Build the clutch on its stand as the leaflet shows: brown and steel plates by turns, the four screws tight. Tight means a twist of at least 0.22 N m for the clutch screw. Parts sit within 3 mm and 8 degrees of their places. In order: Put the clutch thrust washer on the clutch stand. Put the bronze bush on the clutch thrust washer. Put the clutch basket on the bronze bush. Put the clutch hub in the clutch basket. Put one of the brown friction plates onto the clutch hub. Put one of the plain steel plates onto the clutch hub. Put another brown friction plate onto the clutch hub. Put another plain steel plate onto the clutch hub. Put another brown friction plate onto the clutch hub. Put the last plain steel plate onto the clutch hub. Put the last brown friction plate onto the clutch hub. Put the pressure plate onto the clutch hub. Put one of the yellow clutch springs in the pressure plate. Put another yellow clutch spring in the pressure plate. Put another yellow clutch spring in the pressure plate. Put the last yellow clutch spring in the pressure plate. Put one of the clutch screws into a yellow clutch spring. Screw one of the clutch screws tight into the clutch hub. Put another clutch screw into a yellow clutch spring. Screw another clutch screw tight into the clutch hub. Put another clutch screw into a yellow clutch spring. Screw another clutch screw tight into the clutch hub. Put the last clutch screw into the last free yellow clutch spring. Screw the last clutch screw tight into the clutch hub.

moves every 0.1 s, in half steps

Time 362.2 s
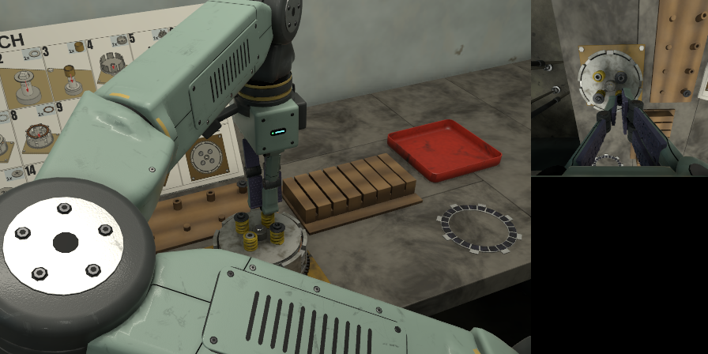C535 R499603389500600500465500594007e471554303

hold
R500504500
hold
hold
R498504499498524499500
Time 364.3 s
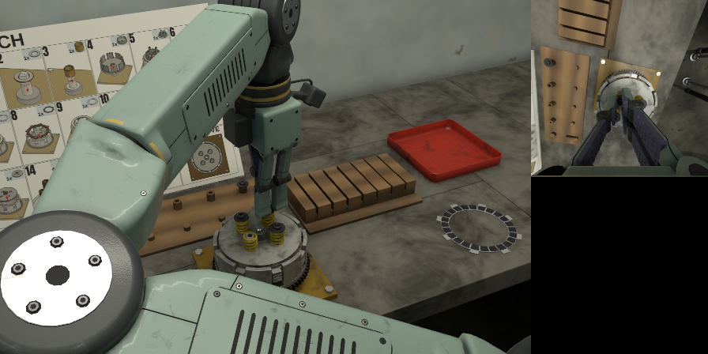C535 R500603389501600500546500411007e469561306

R501504498500610500500e500500500
R501504498500608500500e501498498
R499504497500608500500e500500500
R499504497500610500500e497504501
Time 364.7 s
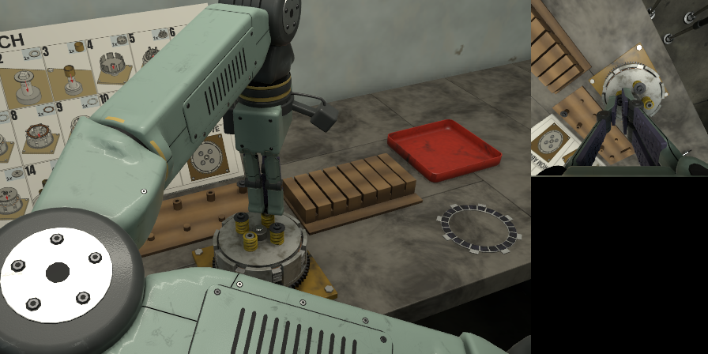C535 R500603389501600500467501405007e469561306

R499504497500608500500e500498500
R498504499499606502500
R498504499499610502500e503498499
R498504499500610500500e501500498
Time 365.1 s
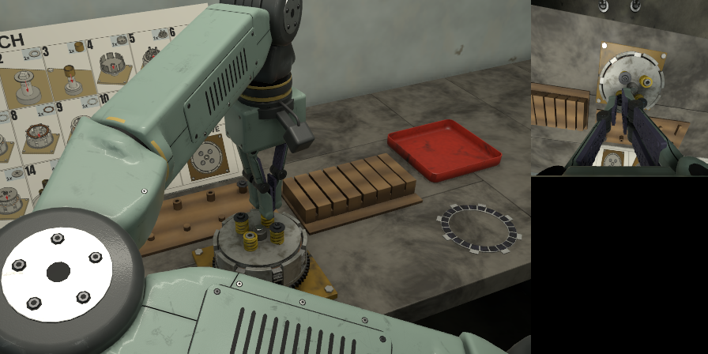C535 R500603389500600500409500458007e469561306

R499504497500604500500
R499504497500586500500
R498502499500564500500
R498502499500538500500
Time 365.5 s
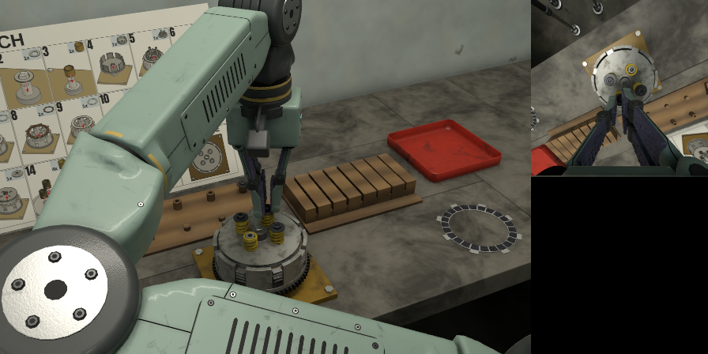C535 R500603389501600500401501514007e468565307

hold
hold
hold
R498502499500500500509
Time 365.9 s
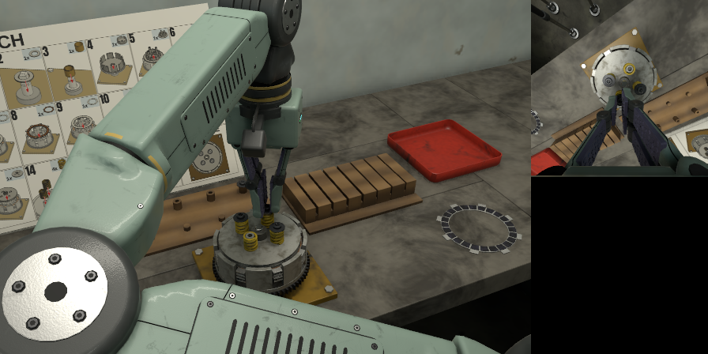C535 R500603389501600500401501516007e468566308

R498500499
R500496500
R500494500500496500500
R500494500500476500500
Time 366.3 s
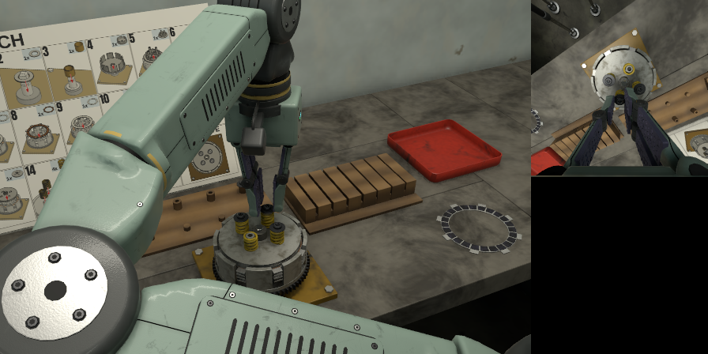C535 R500603389501600500401501513016e468566308

R500496500500450500500
R500498500500422500500
R500500500500404500500e511460487
R502500501500394500500
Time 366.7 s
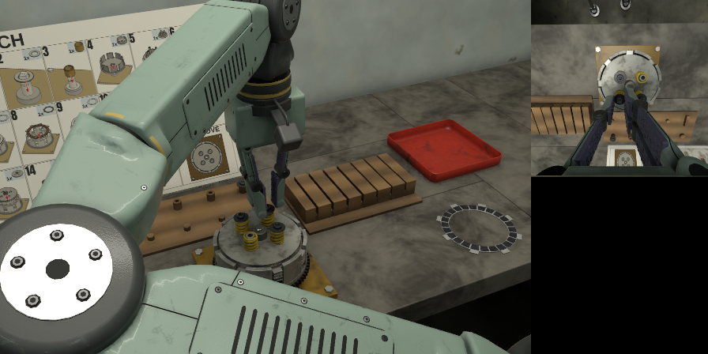C535 R500602389500600500411501454016e469560306

R502500501500390500500
R500500500500394500500
R498500499498394499500e508478494
R498500499500392500500e503488497
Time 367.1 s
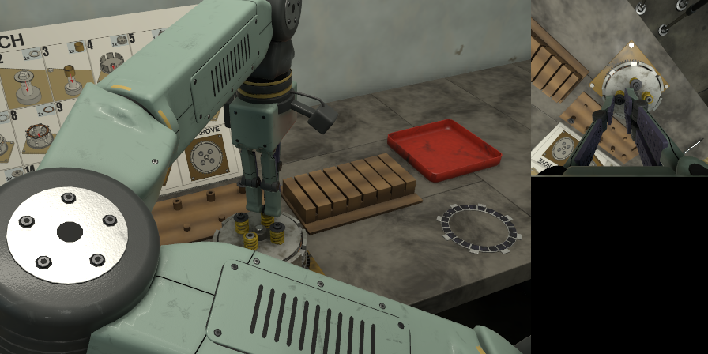C535 R500602389500600500471500404016e472552304

R498500499500392500500e499500497
R498500499500394500500e501500498
R499500502500394500500e500504500
R499500502500392500500e500498500
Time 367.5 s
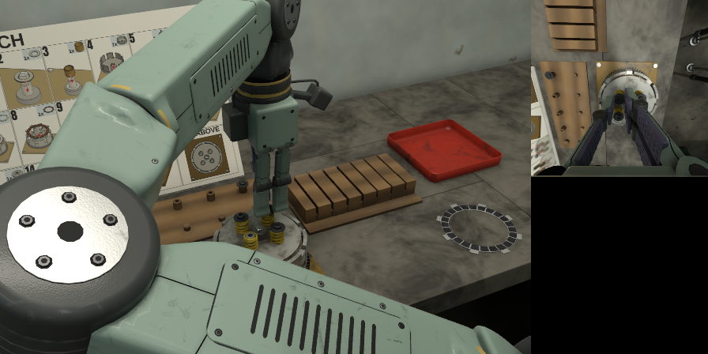C535 R500602389500600500548500412016e472552303

R500500500500390500500e498502499
R498500499500394500500e501498498
R500500500500394500500e501502498
R500498500500392500500e501498498
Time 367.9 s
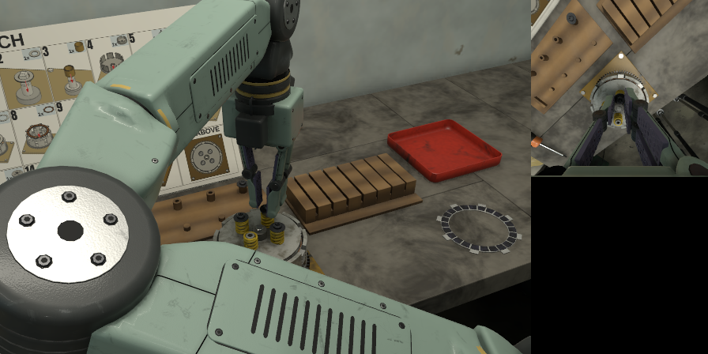C535 R499602389500600500596500474016e472552303

R501500498500394500500e498502499
R499500497500392500500e499500497
R499502497500392500500e499502497
R500500500500392500500e501498498
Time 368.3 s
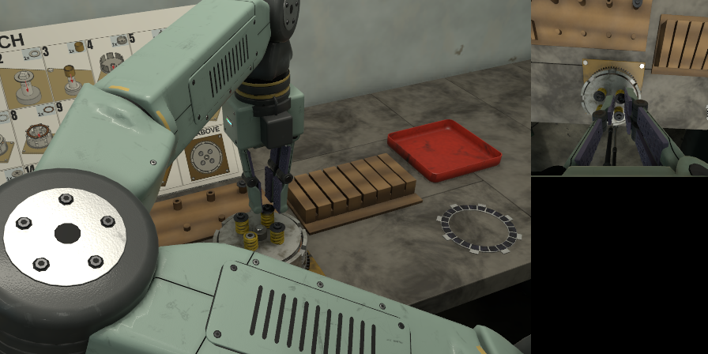C535 R499602389500600500586500551016e472552303

R502500501500392500500e500502500
R501500498500392500500e501498498
R501500498500394500500e500502500
R500500500500392500500e500498500
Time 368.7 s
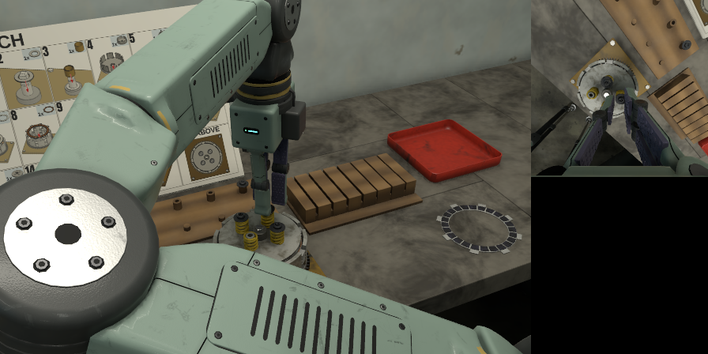C535 R499602388500600500524500597016e472552303

R502500501501398498500e499500502
R502500501501410498500e497504501
R500502500500434500500
R499504502498464499500
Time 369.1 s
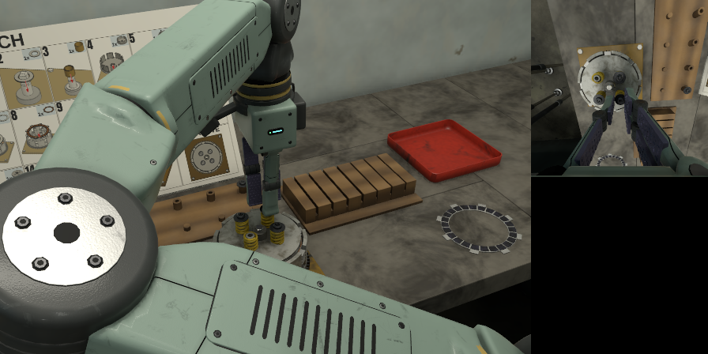C535 R499602389500600500466500594016e472552303

R500504500
R500506500500498500500
R500506500500500500484
R500504500
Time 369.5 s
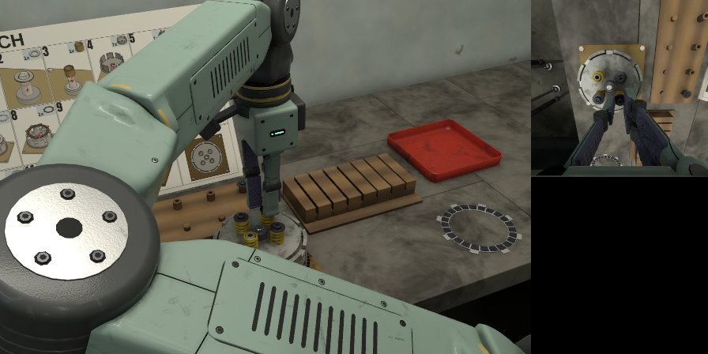C535 R499603389501600500464500593010e472551303

R501504498
R501504498
hold
hold
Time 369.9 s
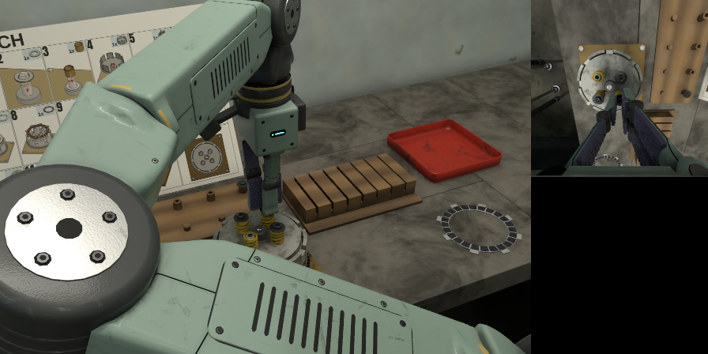C535 R499603389501600500464500593007e472551303

hold
hold
R499504497500524500500
R499504497500552500500
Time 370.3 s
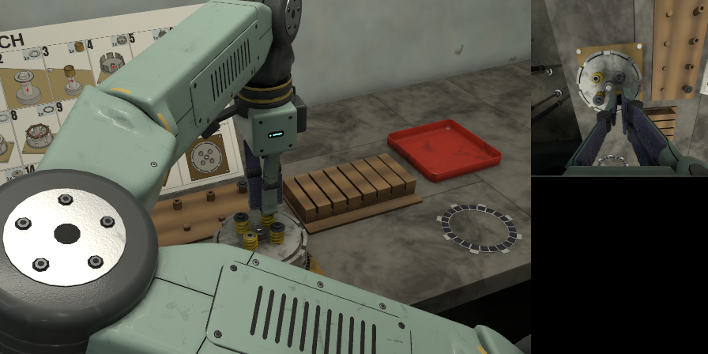C535 R499603389500600501476499597006e472552303

R499504497498578499500e486538510
R498504499498598499500
R498504499500606500500
R500504500500610500500e496522507
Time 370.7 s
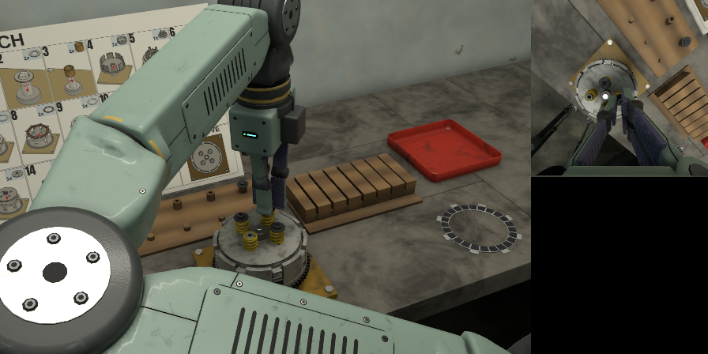C535 R499603389501600501545499590006e469560305

R500504500499610502500e499506504
R498504499499610502500e499508504
R498504499500610500500e500500500
R498502499500608500500
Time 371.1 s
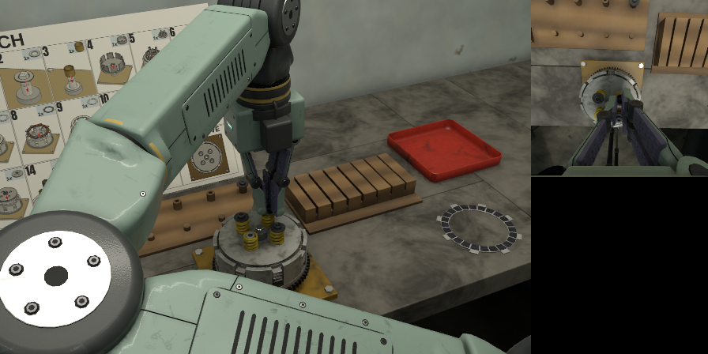C535 R499603389500600501596499529006e469561305

R500502500500610500500e500496500
R500502500499606502500
R500502500499606502500e502496501
R500502500500606500500e502496501
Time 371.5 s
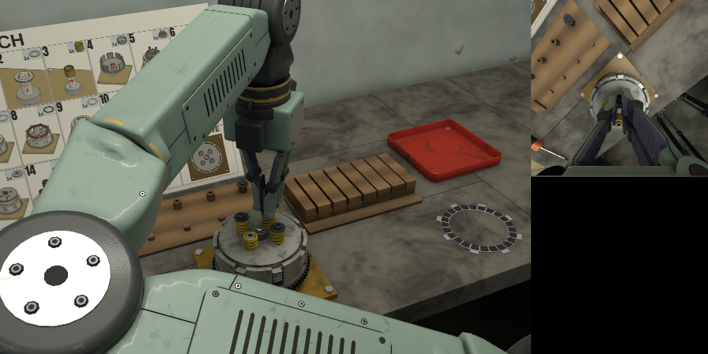C535 R499603389500600500588500452006e469561306

R500504500500610500500e499502502
R501504498500608500500e500498500
R501504498500608500500
R501504498500608500500e503496499
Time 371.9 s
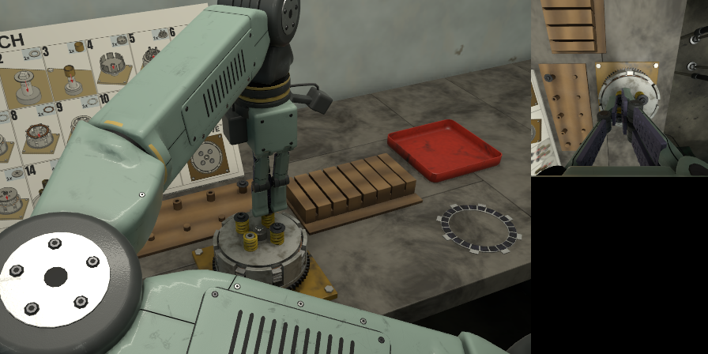C535 R500603389501600501526500404006e469562306

R501504498500608500500
R501504498499608502500e501498498
R501504498499608502500e501496498
R501504498500608500500e498502499
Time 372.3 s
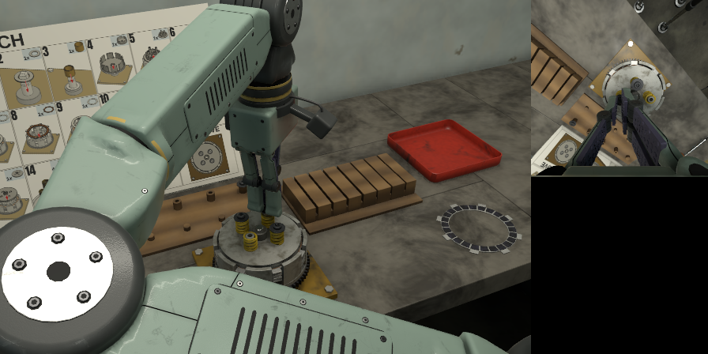C535 R500603389500600500449500414006e469561306

R501504498500606500500e499498497
R501504498500606500500
R499504496500608500500e502498494
R499504497500604500500e502498494
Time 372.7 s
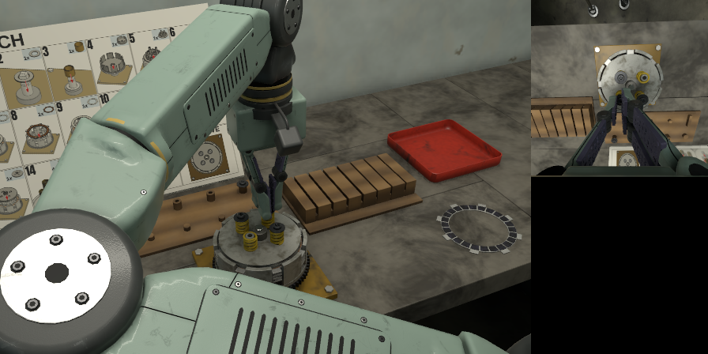C535 R500604389500600500403500476006e469561306

R499504497500588500500
R499504497500564500500
R499504497500536500500
R499504497500512500500
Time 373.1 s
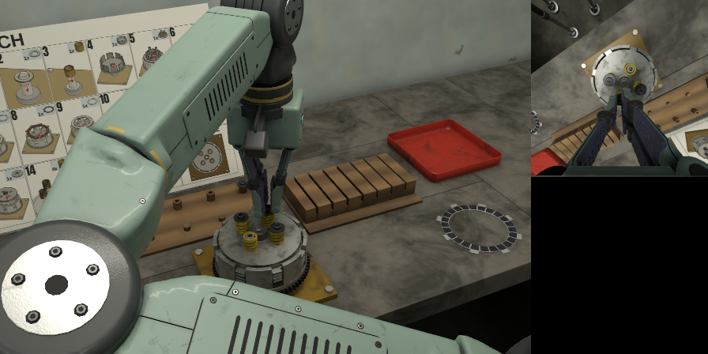C535 R500604389500600500401500516006e468564307

hold
hold
R498502499498500499514
R498500499498500499510
R498496499500498500500
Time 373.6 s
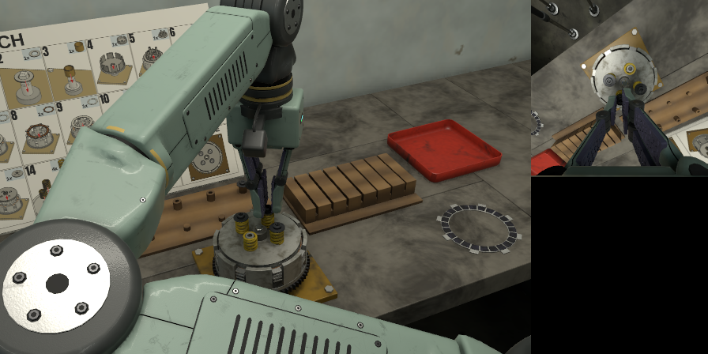C535 R500603389500600500401500517012e468564307

R498494499500494500500
R500494500500474500500
R500498500500450500500
R498498499500422500500
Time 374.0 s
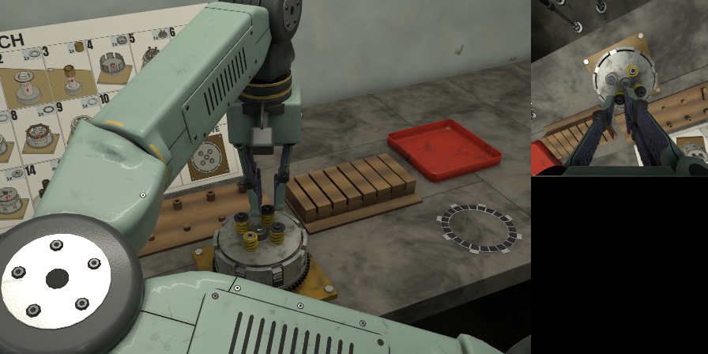C535 R500603389500600500400500498016e469562306

R500498500500404500500
R500498500500394500500e513454487
R500500500500394500500
R499500502500392500500e509476492
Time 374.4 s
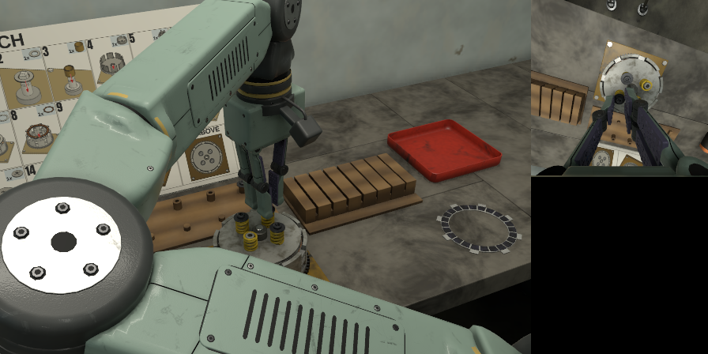C535 R500602389500600500429500430016e471553304

R499500502500392500500e505492497
R499500502500392500500e500502500
R498500499500394500500e499500497
R500500500500392500500e498504499
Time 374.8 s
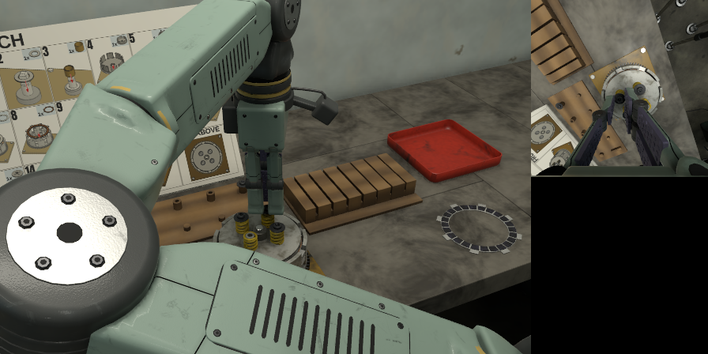C535 R500602389500600500501500400016e472552304

R500500500500394500500e501498498
R500500500500394500500e498502499
R501500498500392500500e501498498
R500500500500394500500e498502499
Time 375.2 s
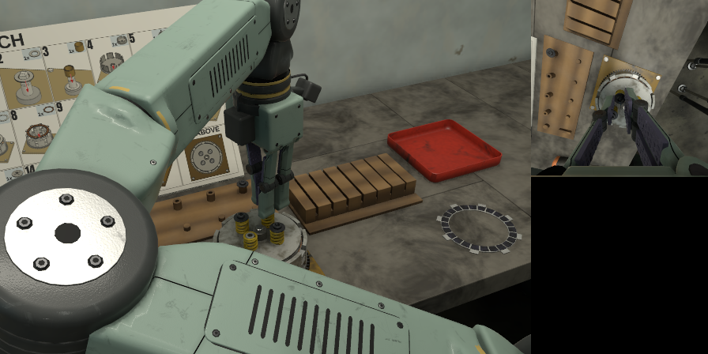C535 R500602389500600500572500431016e472552303

R500500500500392500500e501500498
R500500500500390500500e500502500
R501500498500394500500e501500498
R500500500500394500500e498502499
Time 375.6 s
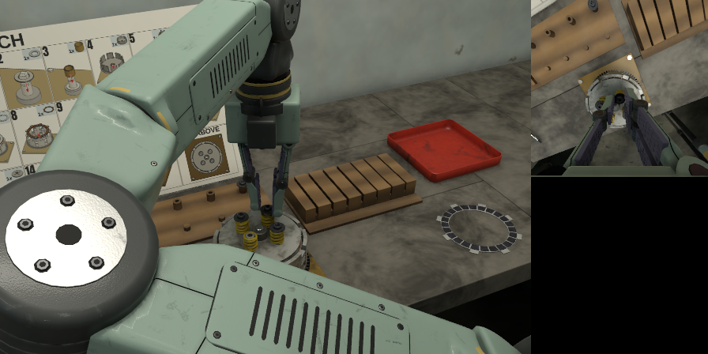C535 R500602389500600500600500504016e472552303

R500500500500394500500e501498498
R500500500500392500500e500502500
R501500498500394500500e501500498
R501500498500394500500e498502499
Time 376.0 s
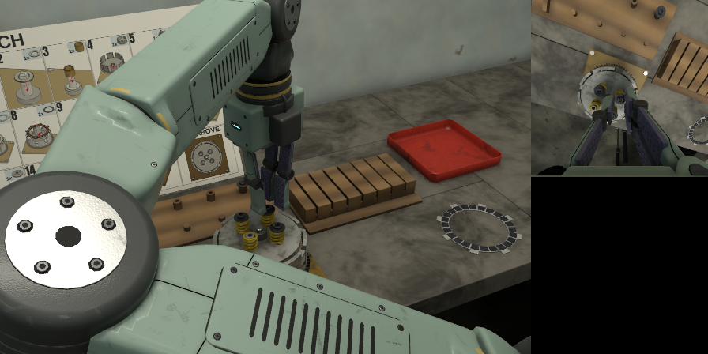C535 R499602389500600500568500574016e472552303

R501500498500392500500e501498498
R500500500500390500500e500502500
R500500500498394499500e500500500
R500500500501414498500
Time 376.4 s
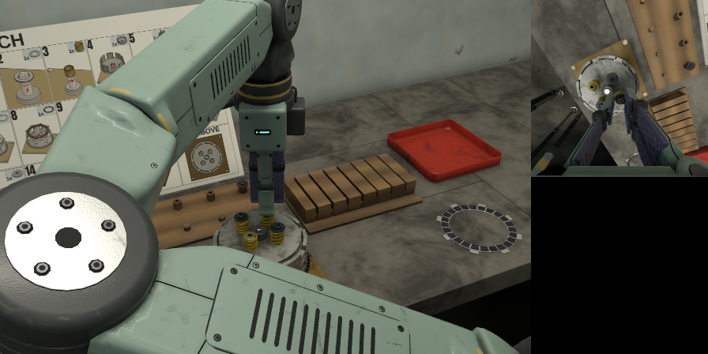C535 R499602389500600500495500600016e472552303

R502502501500434500500e501494498
R500504500500464500500e494514504
R500508500500488500500e490524505
R500506500
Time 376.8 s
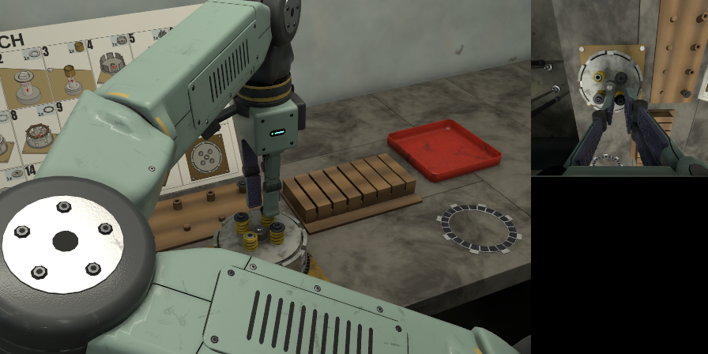C535 R499603388500600500464500593016e471554303

R500504500500500500484
hold
R500504500
R500504500
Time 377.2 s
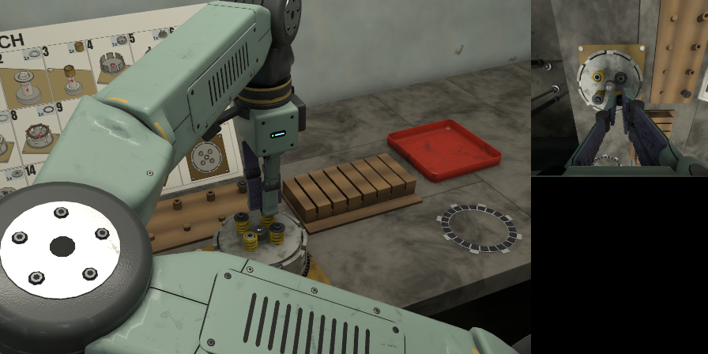C535 R499604389500600501464500593009e471554303

hold
hold
hold
hold
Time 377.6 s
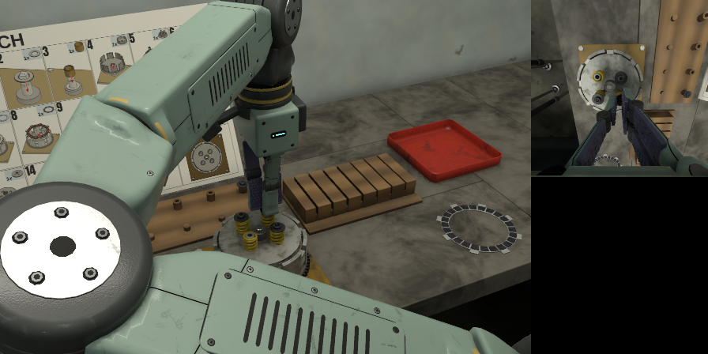C535 R500604389500600501464500593007e471554303

hold
R498504499498526499500
R498504499498552499500
R498504499500580500500
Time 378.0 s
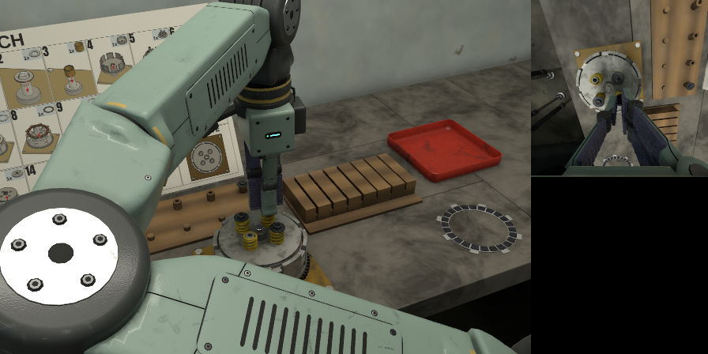C535 R499604389501600500482500598006e470556304

R498504499500598500500e488540511
R498504499499606502500e493522508
R500504500499610502500e499506504
R500504500500610500500e499506502
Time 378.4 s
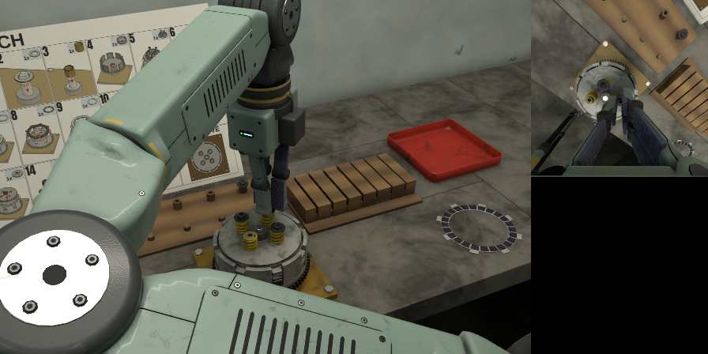C535 R499604389500600500554500584006e469561305

R498504499500608500500e501500498
R500504500500608500500
R500504500500608500500e500496500
R500504500500608500500
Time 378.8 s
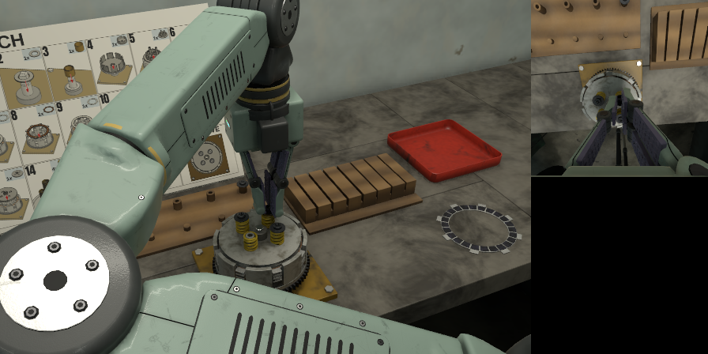C535 R499604389501600500598499520006e469561306

R500504500500608500500e501498498
R500504500500610500500e503498499
R501504498501610503500e500504500
R501504498502608501500e501498498
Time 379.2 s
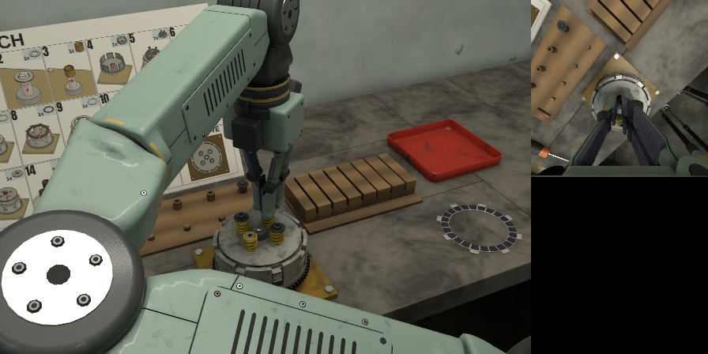C535 R500604389500600500583500444006e469562306

R501504498500610500500
R501504498500610500500e501498498
R501504498500610500500e500500500
R501504498500610500500e501498498
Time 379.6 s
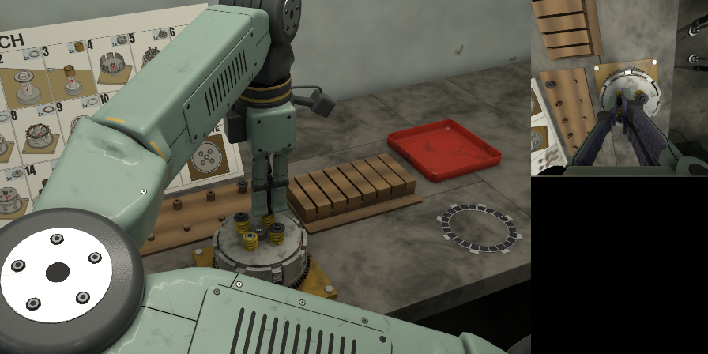C535 R500604389500600500517500401006e469561306

R501504498500608500500e501500498
R501504498500608500500e498506499
R499504497500608500500e499500497
R499504497500608500500
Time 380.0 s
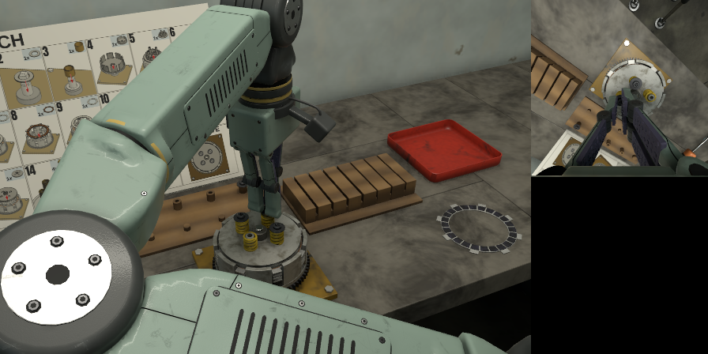C535 R500604389500600500441500419006e469561306

R499504497500608500500e501498496
R499504497500608500500e501498498
R499504497500606500500
R501504498500588500500
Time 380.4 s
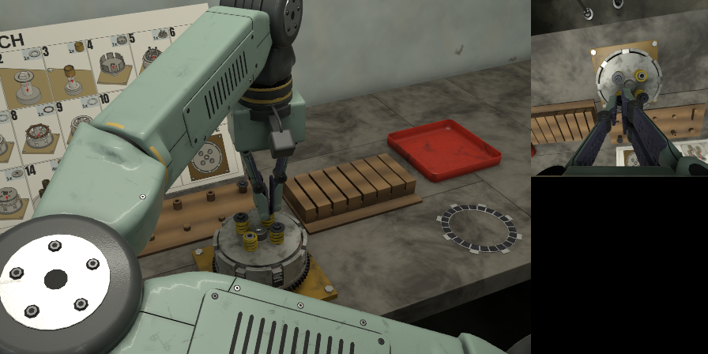C535 R500604389500600501401501485006e468563306

R501502498500566500500
R501502498500538500500
hold
R500502500498502499500
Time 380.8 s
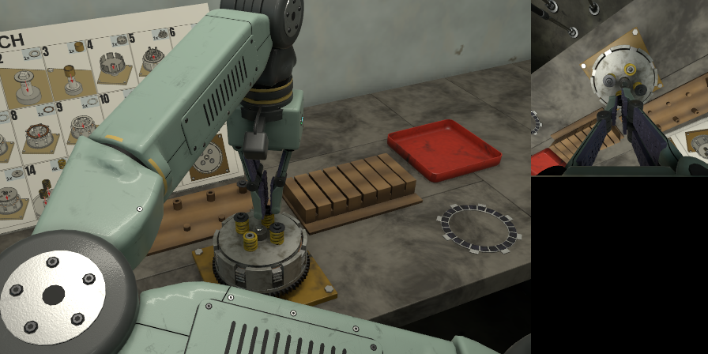C535 R500604389500600501401500516006e468566307

hold
hold
R498500499500500500515
R498498499500500500510
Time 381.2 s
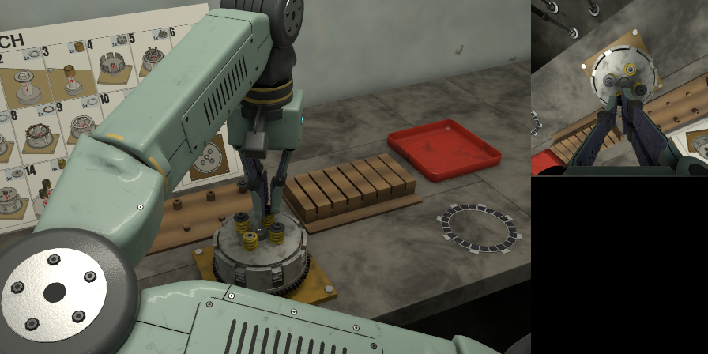C535 R500604389500600500401500516006e468566307

R498494499
R497492501500496500500
R499494502500476500500
R502498501500450500500
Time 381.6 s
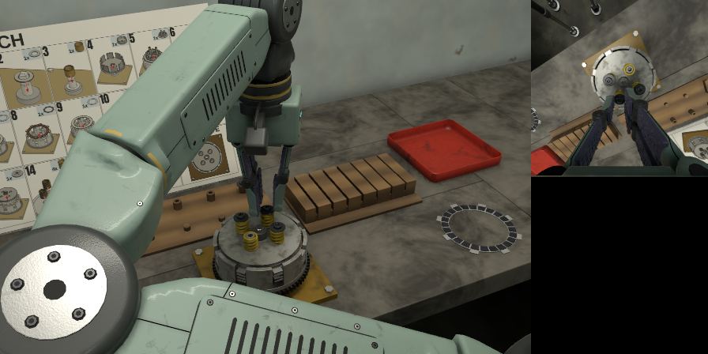C535 R500603389500600500400500509016e468565307

R500500500500424500500
R500500500500402500500e511462487
R500500500500394500500
R500500500501392498500
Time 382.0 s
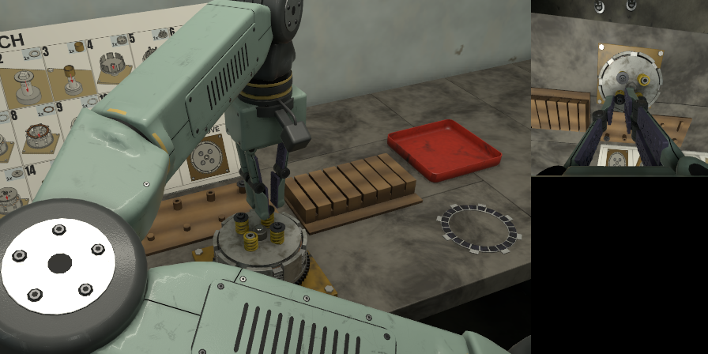C535 R500603389500600500416500446016e470558305

R499500502501392498500
R500500500500392500500e508474494
R500498500500392500500e505486497
R498500499500394500500e500498500
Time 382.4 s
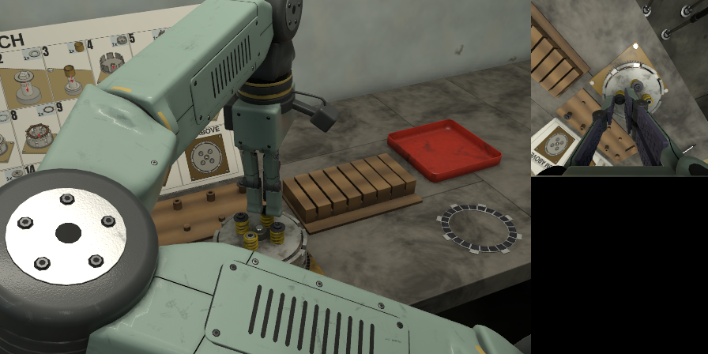C535 R500602389500600500480500402016e472552304

R498500499500392500500e501500498
R500500500500392500500e500502500
R500500500500394500500e501500498
R497500501501392498500e503492497
